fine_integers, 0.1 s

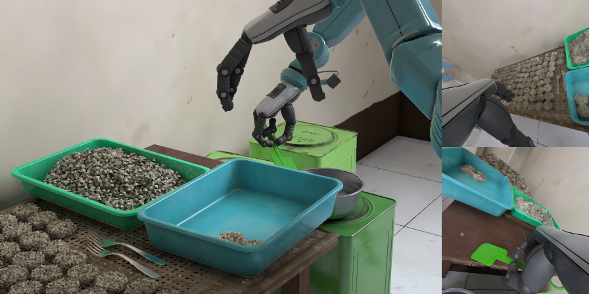R 462 -478 506, 0 6 -100, 96 29 2, 1, tips 18 34 106, 19 57 108, 6 45 63. L 577 84 791, 0 0 -100, -100 0 0, 96, tips 15 12 123, 21 -106 124, 4 -106 125. Camera 756 968 1055, -12 -93 -35, -99 13 -2
46173,-47839,50616,-18424,-24973,-785,115,1750,3448,10647,1851,5654,10773,646,4473,6344,57707,8369,79063,22178,-22209,-19,9600,1521,1199,12310,2118,-10568,12423,409,-10621,12529

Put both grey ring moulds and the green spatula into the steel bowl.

44235,-48519,50318,-19565,-24013,-956,10,1796,4055,10329,1951,5060,10464,647,4476,6335,57733,8360,79032,22182,-22212,-23,9600,1521,1199,12310,2118,-10568,12423,409,-10621,12529
